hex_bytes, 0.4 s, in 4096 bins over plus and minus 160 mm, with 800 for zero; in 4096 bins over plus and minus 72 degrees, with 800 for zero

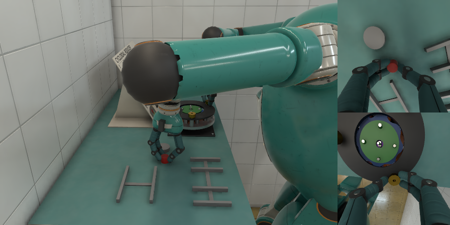R 152 360 958, 0 100 0, -15 0 99, 22, tips 0 -20 145, 12 18 146, -12 19 146. L -11 430 678, -6 100 4, 87 7 -49, 14, tips 0 16 146, 12 -16 146, -12 -15 147. Base. Camera 452, 0 39 92, 100 0 0

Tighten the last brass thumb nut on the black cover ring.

7EF80D8078017FC253CD080080080080081780D800800800800800800800800800FFF800800800800800800800800800800800800
